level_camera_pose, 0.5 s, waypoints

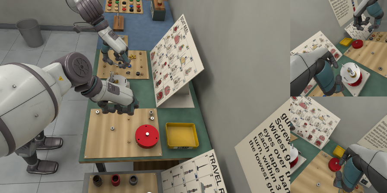R -46 560 366, 0 100 0, 100 0 6, 12, tips 24 35 133, 26 81 135, 9 54 93. L -86 581 635, -1 100 -7, -94 2 35, 15, tips 24 -34 133, 26 -83 135, 9 -55 92. Base. Camera 728, 6 78 62, 100 -8 0
R488640342500600500600500506012t500500500i500500500m500500500 L479645409499600493406502535015t500500500i500500500m500500500 B500500500

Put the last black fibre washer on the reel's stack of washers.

R488640341500600500600500506012 L484661423511598482402507480015t501500500
